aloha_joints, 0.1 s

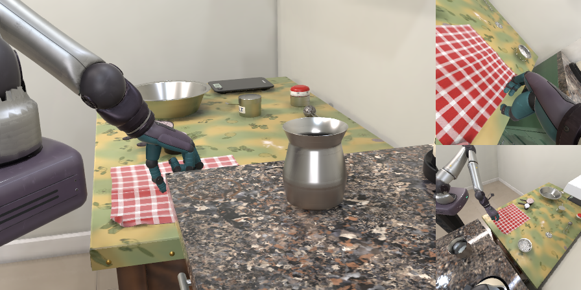R joints -65 66 -60 136 -39 -28 108, 421 -7 75, 1 -1 -100, 86 -52 1, 27, tips 15 26 124, 24 68 125, 6 69 125, -10 41 66, -21 39 60. Torso joints 697. Camera -343 -652 483, 77 55 -32, 56 -82 -5
[-1.133, 1.149, -1.043, 2.366, -0.684, -0.483, 1.880, 0.28, 0.015, 0.026, 0.124, 0.024, 0.068, 0.125, 0.006, 0.069, 0.125, -0.010, 0.041, 0.066, -0.021, 0.039, 0.060, 0.697]

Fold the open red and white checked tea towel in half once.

[-1.231, 1.261, -1.062, 2.433, -0.595, -0.691, 1.765, 0.29, 0.015, 0.026, 0.124, 0.024, 0.068, 0.125, 0.006, 0.069, 0.125, -0.010, 0.041, 0.065, -0.021, 0.039, 0.060, 0.697]
